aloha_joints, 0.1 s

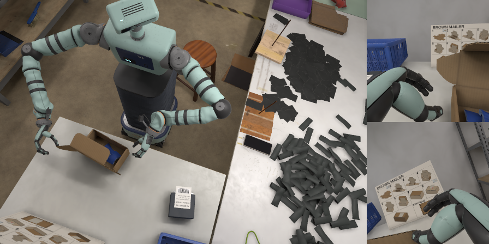R joints 62 71 -66 96 126 15 23, 657 -202 918, 38 88 -27, 92 -37 11, 39, tips 12 14 104, 18 65 105, 4 65 105. L joints 80 76 -86 131 26 -64 166, 533 149 891, 37 -61 -70, -90 -41 -12, 30, tips 13 -18 104, 18 -61 105, 4 -61 105. Torso joints 174. Base. Camera 819 379 1992, -42 -4 -91, -30 95 10
[1.404, 1.330, -1.499, 2.294, 0.454, -1.111, 2.889, 0.38, 0.013, -0.018, 0.104, 0.018, -0.061, 0.105, 0.004, -0.061, 0.105, 1.089, 1.231, -1.147, 1.671, 2.201, 0.270, 0.407, 0.48, 0.012, 0.014, 0.104, 0.018, 0.065, 0.105, 0.004, 0.065, 0.105, 0.174, 0.000, 0.000, 0.000]

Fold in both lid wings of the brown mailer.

[1.163, 1.368, -1.278, 2.225, 0.268, -0.993, 3.012, 0.42, 0.013, -0.016, 0.104, 0.018, -0.063, 0.105, 0.004, -0.063, 0.105, 1.253, 1.238, -1.341, 1.637, 2.425, 0.278, 0.362, 0.50, 0.012, 0.013, 0.104, 0.018, 0.066, 0.105, 0.004, 0.066, 0.105, 0.174, 0.000, 0.000, 0.000]
